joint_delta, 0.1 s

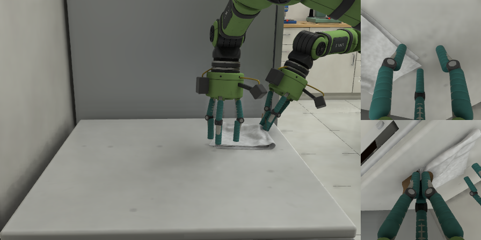R joints 82 14 -88 99 -107 62 -137, 469 120 873, 20 47 -86, -71 67 20, 4. L joints -55 141 37 97 112 -70 66, 478 288 884, -7 14 -99, -43 89 16, 56. Torso joints 651. Camera -81 1005 1199, 66 -69 -29, -72 -69 0

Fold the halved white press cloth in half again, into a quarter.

R500500500500500500500496 L483503495497492517508500
